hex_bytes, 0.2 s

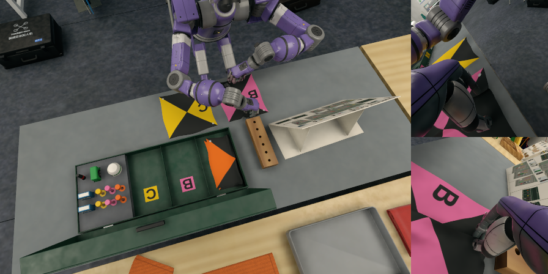R 193 1008 548, 1 100 0, 98 -1 20, 1, tips 16 42 122, 21 56 124, 4 58 124, -13 54 122. L 139 996 730, -6 100 -2, 97 6 24, 29, tips 15 -16 124, 15 -77 125, 6 -44 75, -10 -40 66. Base. Camera 1022, -2 93 38, 100 2 0

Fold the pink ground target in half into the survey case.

800800800800800800FF18008008008008008008008008008008008007F77EE7EA8648007FFB16800800800800800800800800800800800800800800800
